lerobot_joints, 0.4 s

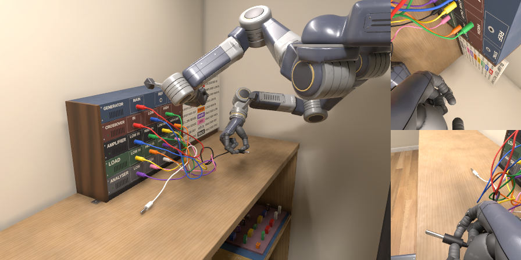R joints 30 50 -73 81 91 -78 -14, 391 17 919, -57 17 -80, 37 93 -7, 2, tips 18 34 106, 19 57 108, 7 45 62, -10 43 56, -22 42 50. L joints -28 109 120 100 -48 -114 39, 530 85 1166, 29 -86 42, -29 34 89, 11, tips 17 -28 106, 18 -66 108, 6 -44 74, -10 -41 65, -21 -40 59. Torso joints 612. Base. Camera -133 907 1311, 61 -74 -28, -78 -63 -1
{"right_j1.pos": 29.9, "right_j2.pos": 49.8, "right_j3.pos": -73.0, "right_j4.pos": 81.3, "right_j5.pos": 90.6, "right_j6.pos": -77.8, "right_j7.pos": -14.1, "right_grip.pos": 2, "right_thumb_x.pos": 18.2, "right_thumb_y.pos": 34.3, "right_thumb_z.pos": 105.8, "right_index_x.pos": 18.8, "right_index_y.pos": 57.4, "right_index_z.pos": 107.9, "right_middle_x.pos": 6.6, "right_middle_y.pos": 44.8, "right_middle_z.pos": 62.0, "right_ring_x.pos": -10.4, "right_ring_y.pos": 43.1, "right_ring_z.pos": 55.6, "right_little_x.pos": -21.8, "right_little_y.pos": 41.7, "right_little_z.pos": 50.4, "left_j1.pos": -28.1, "left_j2.pos": 108.9, "left_j3.pos": 119.6, "left_j4.pos": 99.9, "left_j5.pos": -48.2, "left_j6.pos": -114.4, "left_j7.pos": 39.1, "left_grip.pos": 12, "left_thumb_x.pos": 16.8, "left_thumb_y.pos": -28.5, "left_thumb_z.pos": 106.1, "left_index_x.pos": 17.5, "left_index_y.pos": -66.0, "left_index_z.pos": 108.2, "left_middle_x.pos": 6.4, "left_middle_y.pos": -43.9, "left_middle_z.pos": 73.7, "left_ring_x.pos": -9.7, "left_ring_y.pos": -40.7, "left_ring_z.pos": 65.4, "left_little_x.pos": -21.0, "left_little_y.pos": -39.6, "left_little_z.pos": 59.0, "t1.pos": 612.3, "forward.pos": 0.0, "left.pos": 0.0, "turn_left.pos": 0.0}

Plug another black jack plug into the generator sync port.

{"right_j1.pos": 32.6, "right_j2.pos": 51.8, "right_j3.pos": -71.6, "right_j4.pos": 84.9, "right_j5.pos": 89.2, "right_j6.pos": -75.0, "right_j7.pos": 3.9, "right_grip.pos": 0, "right_thumb_x.pos": 18.8, "right_thumb_y.pos": 40.6, "right_thumb_z.pos": 102.6, "right_index_x.pos": 20.3, "right_index_y.pos": 50.1, "right_index_z.pos": 104.2, "right_middle_x.pos": 6.6, "right_middle_y.pos": 44.8, "right_middle_z.pos": 61.9, "right_ring_x.pos": -10.6, "right_ring_y.pos": 43.4, "right_ring_z.pos": 55.4, "right_little_x.pos": -21.2, "right_little_y.pos": 41.0, "right_little_z.pos": 50.6, "left_j1.pos": -28.1, "left_j2.pos": 108.9, "left_j3.pos": 119.6, "left_j4.pos": 99.9, "left_j5.pos": -48.2, "left_j6.pos": -114.4, "left_j7.pos": 39.0, "left_grip.pos": 12, "left_thumb_x.pos": 16.9, "left_thumb_y.pos": -28.4, "left_thumb_z.pos": 106.1, "left_index_x.pos": 17.5, "left_index_y.pos": -65.8, "left_index_z.pos": 108.1, "left_middle_x.pos": 6.4, "left_middle_y.pos": -43.9, "left_middle_z.pos": 73.8, "left_ring_x.pos": -9.8, "left_ring_y.pos": -40.6, "left_ring_z.pos": 64.9, "left_little_x.pos": -20.8, "left_little_y.pos": -39.6, "left_little_z.pos": 59.0, "t1.pos": 612.4, "forward.pos": 0.1, "left.pos": 0.0, "turn_left.pos": 0.0}
